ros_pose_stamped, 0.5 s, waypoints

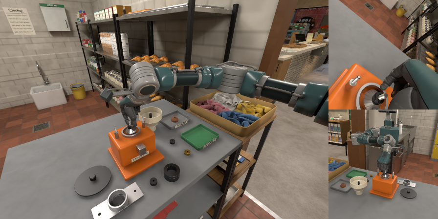R 652 43 153, 0 1 -100, 97 -25 0, 19, tips 15 23 124, 15 71 126, 6 44 71, -10 41 63, -22 40 58. Base. Camera 262 326 467, 55 -69 -48, -79 -62 -1
pose: {position: {x: 0.6515, y: 0.0426, z: 0.1527}, orientation: {x: -0.791, y: -0.612, z: -0.002, w: 0.002}}
gripper: {position: 0.0193}
thumb: {thumb_x: 0.0147, thumb_y: 0.0231, thumb_z: 0.1243}
index: {index_x: 0.0153, index_y: 0.0709, index_z: 0.1259}
middle: {middle_x: 0.0061, middle_y: 0.0440, middle_z: 0.0711}
ring: {ring_x: -0.0102, ring_y: 0.0406, ring_z: 0.0634}
little: {little_x: -0.0222, little_y: 0.0401, little_z: 0.0580}
base: {forward: 0.0000, left: 0.0000, turn_left: 0.000}

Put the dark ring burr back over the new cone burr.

pose: {position: {x: 0.6435, y: 0.0421, z: 0.1941}, orientation: {x: -0.791, y: -0.612, z: -0.004, w: 0.004}}
gripper: {position: 0.0306}
thumb: {thumb_x: 0.0147, thumb_y: 0.0130, thumb_z: 0.1243}
index: {index_x: 0.0148, index_y: 0.0804, index_z: 0.1253}
middle: {middle_x: 0.0061, middle_y: 0.0439, middle_z: 0.0736}
ring: {ring_x: -0.0102, ring_y: 0.0406, ring_z: 0.0657}
little: {little_x: -0.0216, little_y: 0.0391, little_z: 0.0594}
base: {forward: 0.0001, left: -0.0002, turn_left: 0.000}
